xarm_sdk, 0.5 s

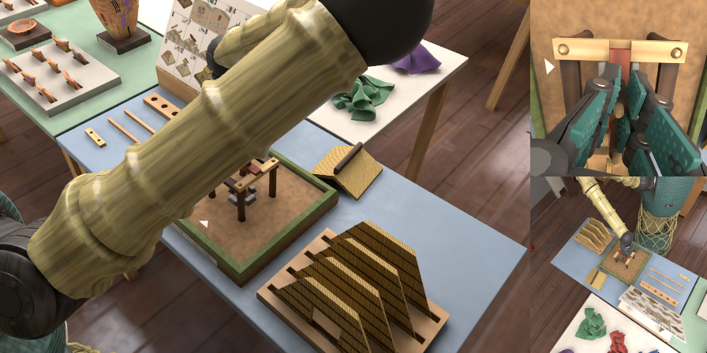R 583 -322 166, 0 0 -100, 70 -71 0, 9. Base. Camera -172 -583 877, 68 16 -72, 24 -97 0
arm.set_servo_cartesian([583.3, -321.8, 166.4, -179.7, -0.1, 44.8])
arm.set_gripper_position(71)
base.move(0.0, 0.0, 0.0)

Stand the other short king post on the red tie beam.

arm.set_servo_cartesian([583.5, -322.3, 166.1, -179.7, 0.0, 44.8])
arm.set_gripper_position(186)
